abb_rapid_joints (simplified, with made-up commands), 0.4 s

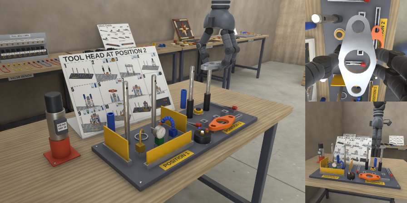R joints 116 44 -119 101 -76 16 -44, 781 -327 1040, 0 0 -100, -99 -15 0, 53, tips 0 -38 176, 15 38 178, -15 38 178. Torso joints 712. Base. Camera 180 291 1213, 80 -48 -36, -51 -86 0
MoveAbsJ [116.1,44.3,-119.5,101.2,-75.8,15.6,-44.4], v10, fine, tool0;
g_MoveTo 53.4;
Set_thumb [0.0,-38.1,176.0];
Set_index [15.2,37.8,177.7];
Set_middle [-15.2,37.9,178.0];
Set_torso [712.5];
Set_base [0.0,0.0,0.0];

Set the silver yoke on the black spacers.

MoveAbsJ [116.6,38.7,-122.4,91.3,-74.4,19.5,-49.0], v200, fine, tool0;
g_MoveTo 38.7;
Set_thumb [0.0,-18.3,171.0];
Set_index [15.2,22.1,174.6];
Set_middle [-15.2,22.1,174.8];
Set_base [-0.1,-0.1,0.0];
